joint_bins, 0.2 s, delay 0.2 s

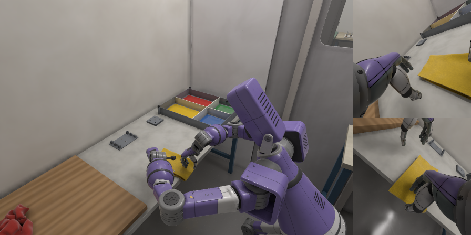R joints 102 20 -71 109 49 -99 69, 489 26 857, -18 -3 -98, 97 15 -19, 41, tips 15 19 124, 21 75 125, 4 75 125, -13 75 122. L joints 120 52 -91 95 72 -34 19, 649 145 902, 24 -16 -96, -81 52 -29, 70, tips 15 -5 124, 21 -89 125, 4 -89 125, -13 -90 122. Torso joints 328. Base. Camera -28 796 1760, 53 -67 -52, -79 -61 -2

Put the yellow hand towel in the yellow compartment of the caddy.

121 143 122 154 100 137 135 144 128 125 128 128 131 128 128 131 128 128 131 128 109 140 139 161 73 120 176 200 128 129 128 128 127 128 128 127 128 128 128 128 128 128 128 128
